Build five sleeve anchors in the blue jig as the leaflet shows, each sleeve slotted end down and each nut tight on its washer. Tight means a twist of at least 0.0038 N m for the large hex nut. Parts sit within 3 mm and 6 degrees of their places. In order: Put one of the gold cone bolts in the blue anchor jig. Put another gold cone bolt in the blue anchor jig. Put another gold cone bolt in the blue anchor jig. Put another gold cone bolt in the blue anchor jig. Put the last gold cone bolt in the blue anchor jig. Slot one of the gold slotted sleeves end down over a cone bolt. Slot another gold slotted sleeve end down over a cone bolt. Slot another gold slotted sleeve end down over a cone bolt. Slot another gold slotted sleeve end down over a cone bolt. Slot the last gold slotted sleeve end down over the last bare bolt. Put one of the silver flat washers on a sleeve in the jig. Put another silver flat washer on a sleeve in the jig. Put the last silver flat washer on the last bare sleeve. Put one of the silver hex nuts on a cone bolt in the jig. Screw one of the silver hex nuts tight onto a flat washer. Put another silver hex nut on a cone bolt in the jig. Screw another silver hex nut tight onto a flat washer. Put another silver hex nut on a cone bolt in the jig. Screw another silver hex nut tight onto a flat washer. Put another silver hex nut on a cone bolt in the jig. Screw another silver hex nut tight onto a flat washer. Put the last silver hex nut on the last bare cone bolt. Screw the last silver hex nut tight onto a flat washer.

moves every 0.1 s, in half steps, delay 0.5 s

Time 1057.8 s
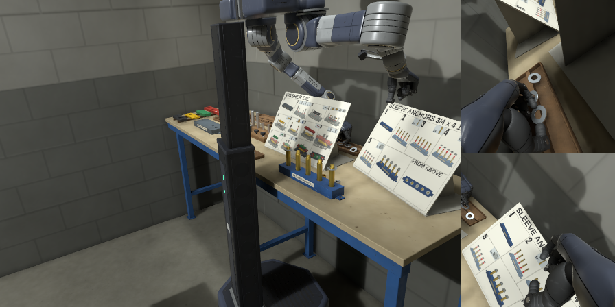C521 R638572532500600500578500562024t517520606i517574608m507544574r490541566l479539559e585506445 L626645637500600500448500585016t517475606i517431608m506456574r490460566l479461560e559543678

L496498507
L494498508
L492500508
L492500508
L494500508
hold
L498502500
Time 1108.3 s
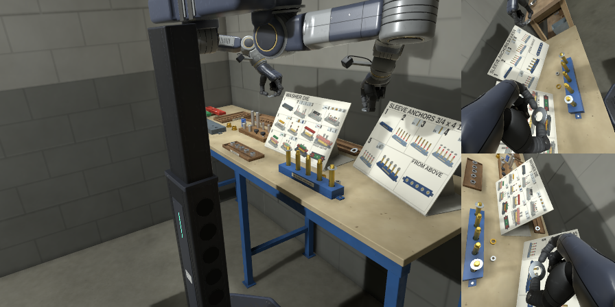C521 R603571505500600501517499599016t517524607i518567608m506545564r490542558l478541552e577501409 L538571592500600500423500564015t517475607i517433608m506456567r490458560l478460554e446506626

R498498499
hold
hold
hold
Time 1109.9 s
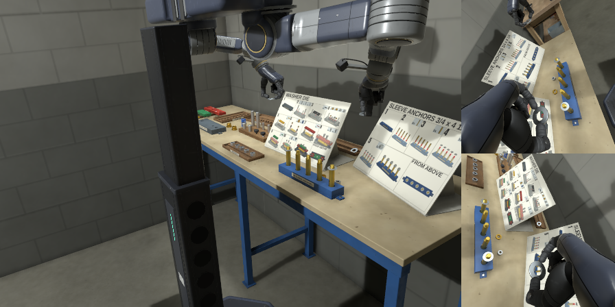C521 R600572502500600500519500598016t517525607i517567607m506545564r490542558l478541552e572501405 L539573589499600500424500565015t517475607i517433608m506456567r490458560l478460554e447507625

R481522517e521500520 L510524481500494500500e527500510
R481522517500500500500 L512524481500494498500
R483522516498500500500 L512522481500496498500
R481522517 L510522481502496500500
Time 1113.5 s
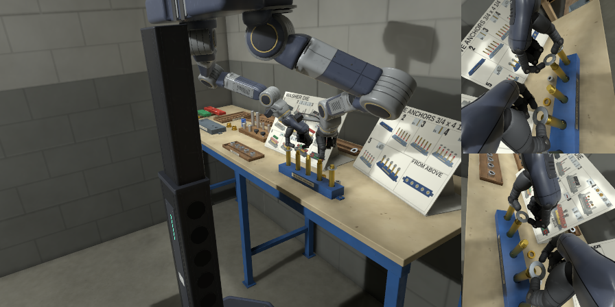C521 R573617532495600499519502598016t517525607i517567607m506545564r490542558l478541552e583541433 L560618560502600502410501544015t517475607i517433608m506456567r490458560l478460554e476546618

R498500499
hold
hold
hold
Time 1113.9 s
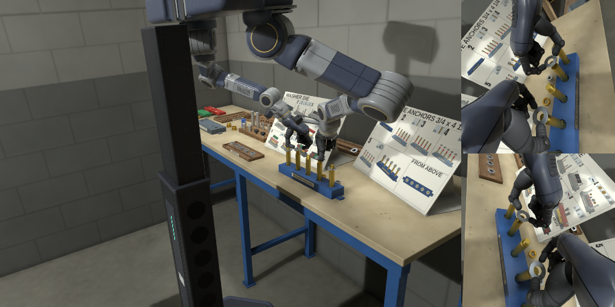C521 R574619532495600499520503598016t517525607i517567607m506545564r490542558l478541552e583543433 L560619560502600502410501544015t517475607i517433608m506456567r490458560l478460554e476546618

hold
R498500500500500502500 L498500499
L496500499
R498502500 L496502501
R498502500499500502500t500503498i501497499
R498502499 L498502499
R500504498 L498502499
R500506498 L498502499
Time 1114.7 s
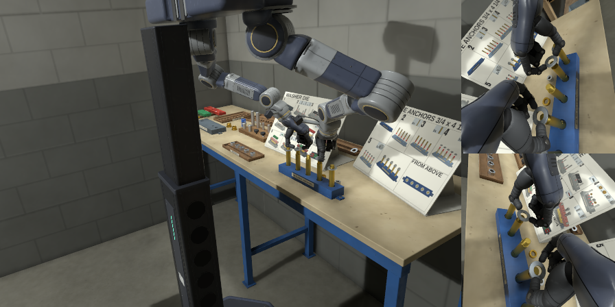C521 R573619532494600499520503598016t517525607i517567607m506545564r490542558l478541552e583542434 L560619560502600502410501544015t517475607i517433608m506456567r490458560l478460554e476547618

R498504499 L498504499
R498504499 L498504500
L498504500
R498502500
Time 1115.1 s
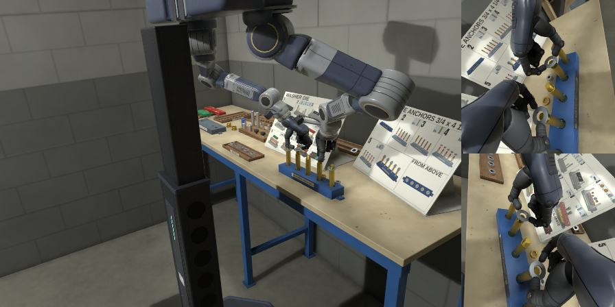C521 R573620533492600498520503598016t517525607i518568608m506545564r490542558l478541552e584542435 L559619560502600502410501544015t517475607i517433608m506456567r490458560l478460554e476547618

L498502499
hold
hold
hold
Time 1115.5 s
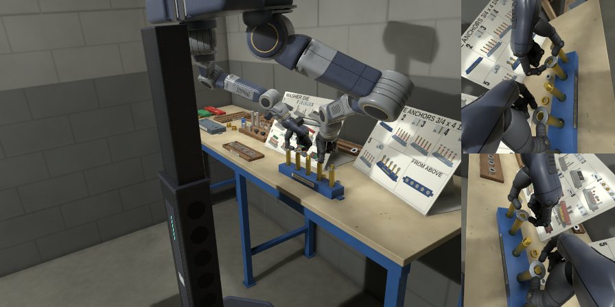C521 R574621532492600498520504598016t517525606i518568608m506545564r490542558l478541552e584543435 L559620560502600502410501544015t517475607i517433608m506456567r490458560l478460554e476547618

R498500499 L498500499t500499500i500502499
R498502499 L498502499t499500500i500501500
R498504499 L498504499t500499500
R498506499 L498506499
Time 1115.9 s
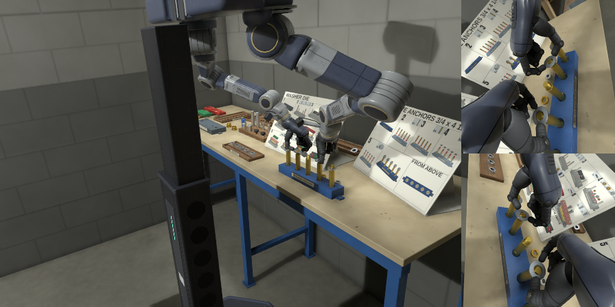C521 R574621533492600498520503598016t517525606i518568608m506545564r490542558l478541552e584543435 L559621560502600502410501544015t517475607i517433608m506456567r490458560l478460554e476547617

R498506499 L498508500
R498506499 L498506500
L500504498
R500502498t500502499i500497499 Lt500501499i500499499
Rt500501500i500499500 L498500499
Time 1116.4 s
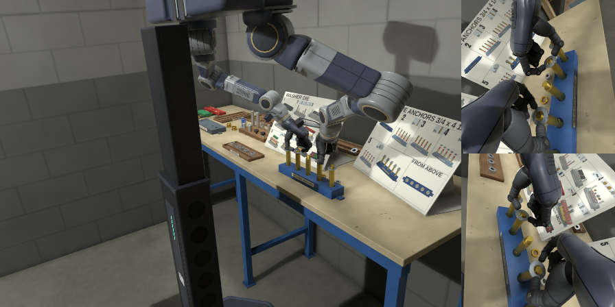C521 R573622532492600498520503598016t517525606i518568608m506545564r490542558l478541552e583543435 L559622560502600502410501544015t517475607i517433608m506456567r490458560l478460554e476548617

R498500499t500499500i500501500 Lt500503500i500497500
Rt500498500i500502500 Lt500502500m500500503r500500502l500500502
Lt500501500m500500505r500502503
Ri500502500m500499503r500500502l500500502 Lm500500505r500502503l500500503
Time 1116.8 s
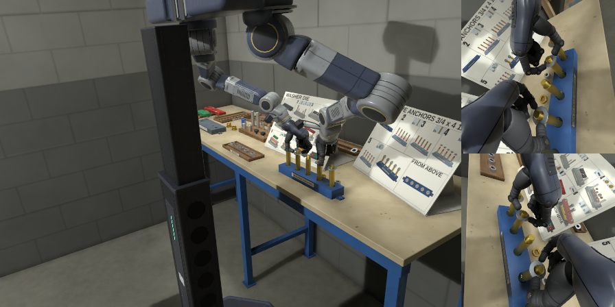C521 R573623532492600498520503598016t517525606i518568608m506545564r490542558l478541552e583544435 L559623560502600502410501544015t517475607i517433608m506456567r490458560l478460554e476548617

Rt500498500i500502500m500499506r500497503l500498503 Lt500501500i500498500r500501503
Rm500499507r500497504l500499503 Lm500500502
Ri499501500m500500506r500498504 Lr500500502l501500501
R498496499m500500504r500500502l500500502 L498496499r500500502
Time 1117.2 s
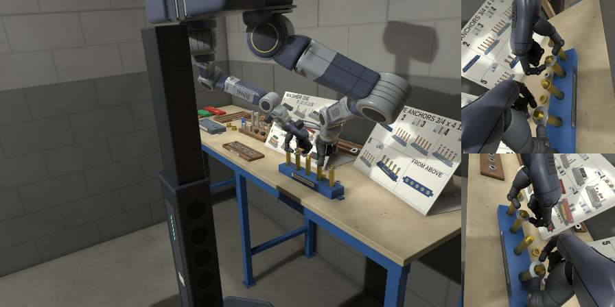C521 R573624532492600498520503598018t517524607i518569608m506545564r490542558l478541552e583544435 L559623560502600502410501544019t517477606i517430608m506456569r490459561l478460555e476548617

R498492499r500500502 L498492500l500500501
R500484498r500501503l501499504 L500484500l500501501
R500478498m500500501 L500478498
R498474499l500500502 L498474499
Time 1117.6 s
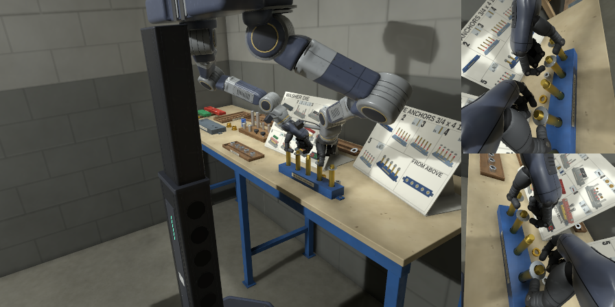C521 R573624532492600498520503598020t517522607i517571608m506543571r490539561l478540555e583544435 L559623560502600502410501544021t517478606i517428608m506456573r490460564l478460558e476548617

R498474500 L498474499
R498480500 L498480499
R498488500 L498488499
R498494499 L498494500
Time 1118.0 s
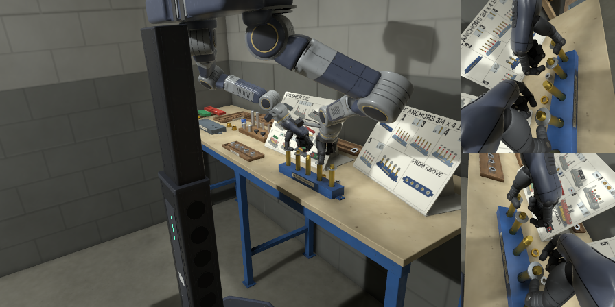C521 R574621532492600498520504598021t517522607i517572608m506544573r490540565l479539559e583543435 L559621560502600502410501544021t517478606i517428608m506456574r490460566l478461559e476548617

hold
hold
hold
R498492499 L498492499
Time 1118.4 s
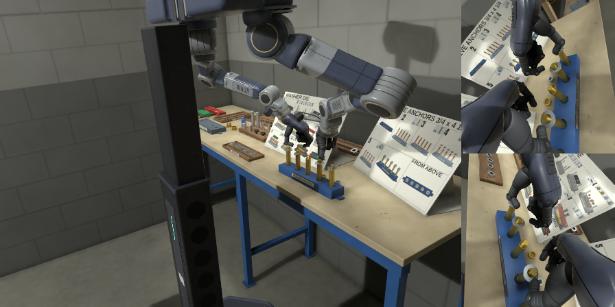C521 R574617532492600498520503598021t517522607i517572608m506543574r490540566l478540560e584541434 L559616560502600502410501544021t517478606i517428608m506456574r490460566l479461559e476546619

R498482500 L498482499
R498470499500504500500 L498470499498502500500
R498462499500504498500 L498462499498504500500e514466517
R501452494501506498500 L497452503500504500500
R502446489501506498500 L494444508500506500500
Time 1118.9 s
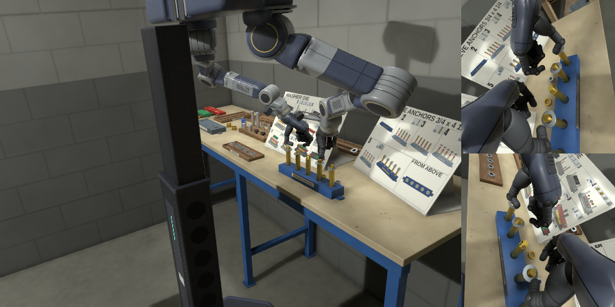C521 R573616532492600498520504598021t517522607i517572608m506543574r490540566l478540560e584540434 L559616560502600502410501544021t517478606i517428608m506456574r490460566l479461559e476545619

R508446480500508498500e505466478 L490442519500506500500
R513450468500508498500 L484446528500508502500
R521452456500510498500 L479450540499510502500
R525454449500512498500i500501500 L476452549498510500500
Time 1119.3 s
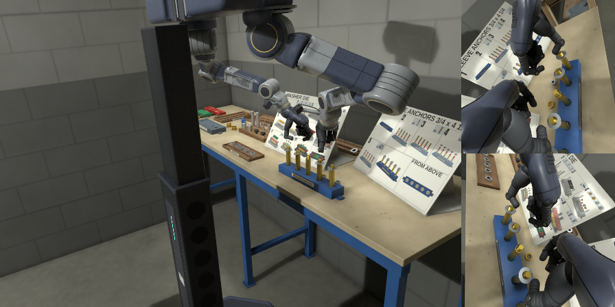C521 R573609532493600498522503598021t517522607i517572608m506544574r490540566l478540560e585538433 L559609561502600501411501546021t517478606i517428608m506456574r490460566l479461559e477541621

R526456445500512498500 L476452555500508500500
R526458443500510498500 L474450555500510502500t500501500
R528458442500510498500 L476450555499510502500
R528458444500512498500t500499500e471444453 L476450555499510502500
